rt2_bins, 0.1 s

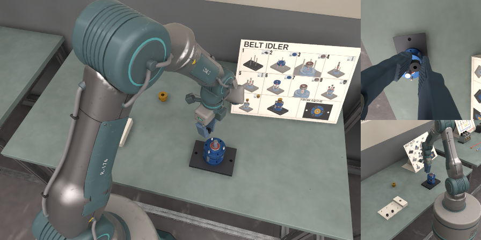R 471 -206 151, 0 1 -100, 91 -41 -1, 19. Base. Camera -24 -268 938, 53 17 -83, 27 -96 -3

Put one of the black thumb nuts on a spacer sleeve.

0 129 127 122 128 128 128 227 128 128 128
